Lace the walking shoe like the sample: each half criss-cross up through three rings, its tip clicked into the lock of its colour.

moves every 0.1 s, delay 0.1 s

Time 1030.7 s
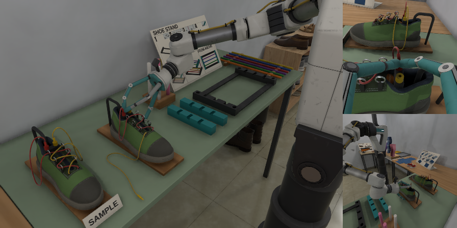C533 R464627447433536435446537576082t500495699i504503698m384567680e593559479

hold
R501496499
R502493500
R502487500
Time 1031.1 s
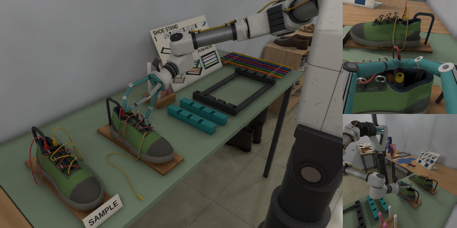C533 R464627447433536435446537576082t500495699i504503698m384567680e593559479

R502484500
R502481500
R501481500501500499500
R500482499505498496500
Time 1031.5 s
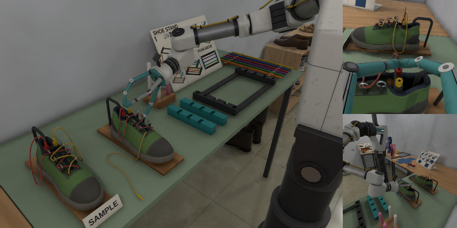C533 R465622448433536435446537576082t500495699i504503698m384567680e595557481

R498485498509497493500
R498486497512496491500
R497487497513495489500
R497486497514495489500e484466509
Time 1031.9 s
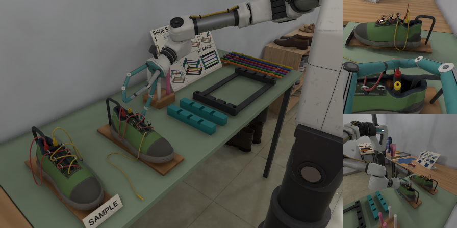C533 R465618448438545436446534577082t500495699i504503698m384567680e594550484

R497487497514495489500
R497487496514495489500
R497488496514496489500
R498489497512496491500
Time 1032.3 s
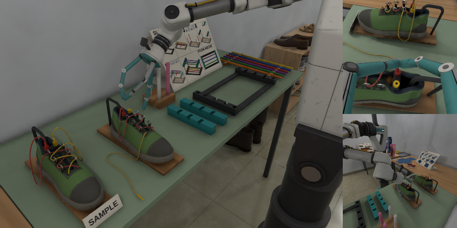C533 R464615447448562441446529579082t500495699i504503698m384567680e589539486

R498492497509497493500
R500495498506498495500
hold
hold
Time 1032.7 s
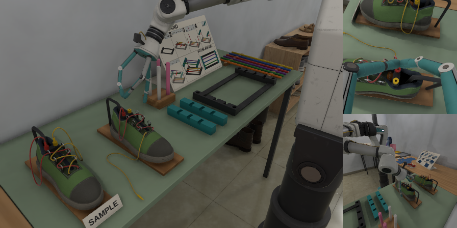C533 R464614447457573448445525580082t500495699i504503698m384567680e584532487

R500498498500500500500
hold
hold
Rt500496499i506503500m509494507
hold
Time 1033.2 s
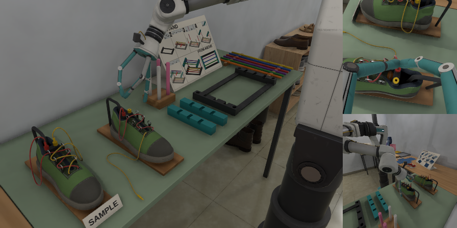C533 R464613447457574448445525580082t500495699i504503698m384567680e583532487

Rt500495500i506503501m509494507
Rt500493501i507504501m510495507
Rt500493501i507504501m510495506
Rt500493501i507504501m510495506
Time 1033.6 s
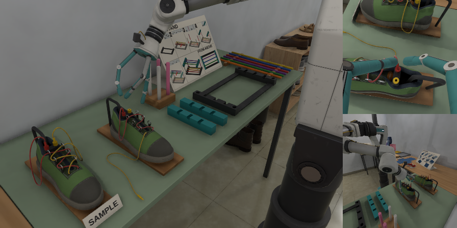C533 R464613447457574448445525580084t500487699i513507699m397559690e583532487

Rt500493501i507504501m510494506
Rt500493500m510494505
Rt500494500i503502500m510494505
Rt500496500m510494505
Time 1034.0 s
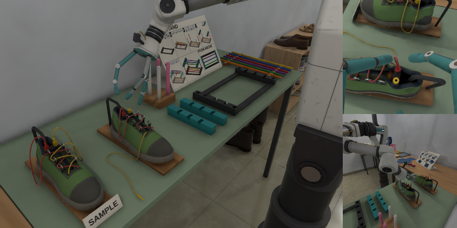C533 R464613447457574448445525580086t500478699i520512700m411552697e583532487

Rm511494504
Rm511494504
Rm511494504
Rm511494503
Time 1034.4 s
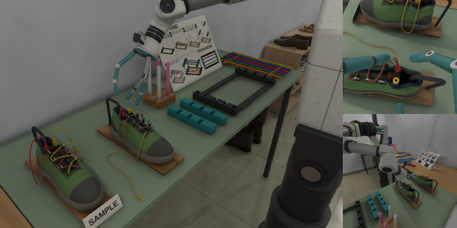C533 R464613447457574448445525580079t500476700i521512700m422545702e583532487

R500499498501499499500m511494503
R500498498503498498500m511494503
R498497497506497497500m511493502e489491499
R497496495509495495500m511493502
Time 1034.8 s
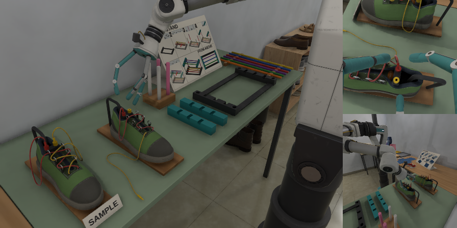C533 R464613447459575448444524579067t500476700i521512700m438536707e583532487

R497496494511493494500m511493501
R497496494512492493500m511494501
R496496494513492492500m511494501
R496496494513493492500m509495500
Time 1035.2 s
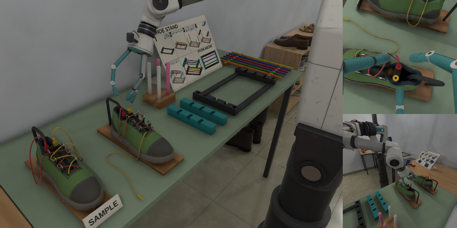C533 R464613446468583455440519577056t500476700i521512700m452528708e576527486

R496496494513493492500m506496500
R497497494512493493500m504498499
R496496494512492493500m504498499e474484491
R497497494513492493500m503498499
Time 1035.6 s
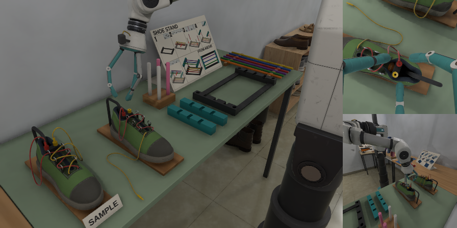C533 R463613446478591464435514575051t500476700i521512700m460523708e567522484

R497497494513492492500m503498499
R497497493513492492500m503498499
R496497493512493493500m503498499
R497498493513493493500m503498499
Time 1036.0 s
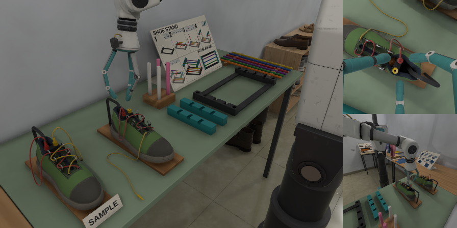C533 R463613445490597478429509569047t500476700i521512700m465520706e558517480

R497502493513493494500m503498499
R497507492514492495500m503498499
R497510492513493497500m503498499
R497509493511494498500m503498499
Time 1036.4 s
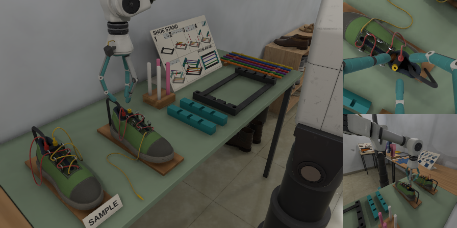C533 R462615444498600492423504564044t500476700i521512700m468518705e549515475

R499506495508496499500m503499499
R499503497m503499498
Rm503499498
Rm503498498
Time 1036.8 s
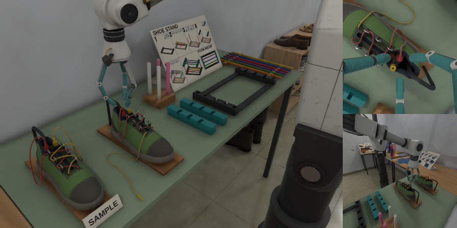C533 R462617443500600501421500561041t500476700i521512700m472516703e544514472

Rm503498498
Rm504498498
Rt500506500i494497500m510494498
hold
Rt500505500
Rt500502500i499499500
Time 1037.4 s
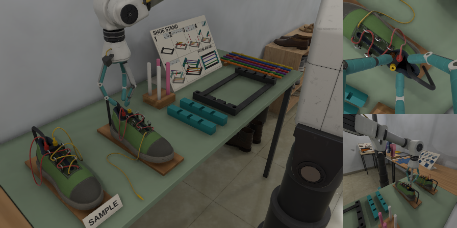C533 R462617443500600501421500561026t500480700i517510700m483510700e544514472

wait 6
R500500498
R501502498
R501505498
R501507499
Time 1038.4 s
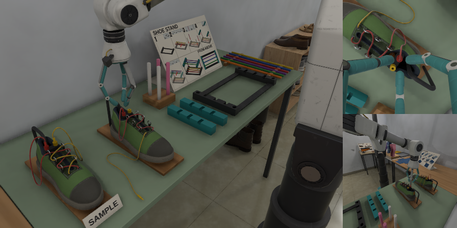C533 R462618443500600501421500561023t500482699i515509700m484509700e544515472

R500508499
R500508499e498503499
R500508498
R500508498500501500500
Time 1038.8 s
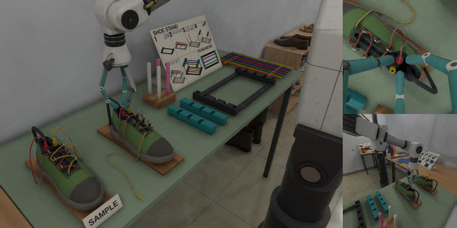C533 R462621443500600501421500561023t500482699i515509700m484509700e544516472

R500507499
R500506499
hold
hold
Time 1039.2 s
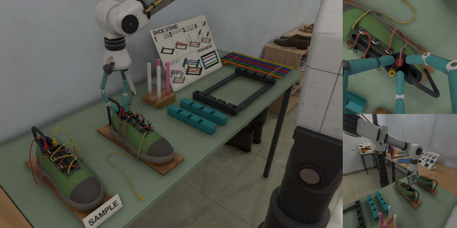C533 R462623443500600500421500561023t500482699i515509700m484509700e543517471

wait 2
Rt500504501i496497501m505497501
hold
Rt500505500i495497500m506497500
Rt500507499i493496499m506496499
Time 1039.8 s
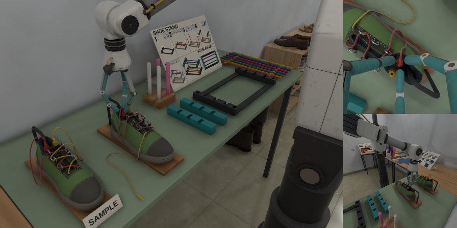C533 R462624443500600500421500561018t500484700i514508700m487508701e543518471

Rt500507499m505497499
hold
Rt500504500m503498499
Rt500505499i497499499m504497498
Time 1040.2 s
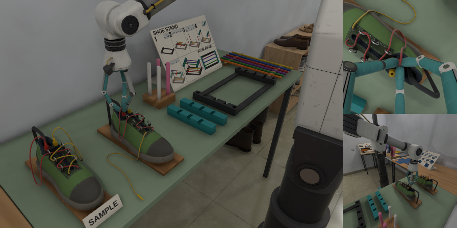C533 R462624443500600500421500561004t500492700i507504700m493504700e543518471

Rt500506499i495498499m506496498
Rt500507498i494497498m507495497
Rt500507498i493496498m508495497
Rt500507497i492494497m508494496
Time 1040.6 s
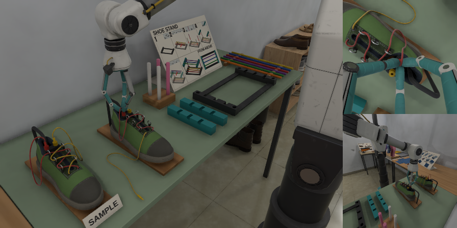C533 R462623443500600500421500561002t500493700i507505700m493504700e543517471

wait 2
R501499499
hold
R502499500
hold
